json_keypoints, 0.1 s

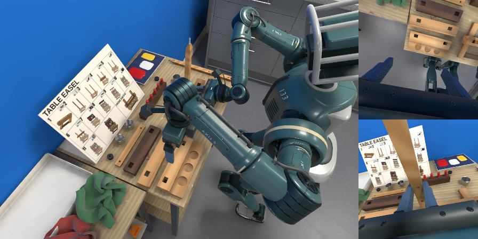R 455 86 205, 94 1 -35, 1 -100 0, 22. L 375 373 319, 0 0 -100, 0 -100 0, 110. Base. Camera 248 690 921, 21 -53 -82, -92 -39 1
{"right": {"points": [342.8, 85.1, 246.8, 455.1, 106.8, 205.1, 455.5, 65.1, 205.1]}, "left": {"points": [374.9, 373.4, 438.5, 375.0, 308.5, 318.5, 374.8, 438.5, 318.6]}, "base": [0.0, 0.0, 0.000]}

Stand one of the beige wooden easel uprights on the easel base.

{"right": {"points": [341.9, 85.0, 241.1, 454.3, 96.2, 199.4, 454.5, 76.2, 199.3]}, "left": {"points": [374.8, 373.5, 438.4, 374.9, 308.5, 318.4, 374.7, 438.5, 318.4]}, "base": [-0.1, 0.0, 0.000]}
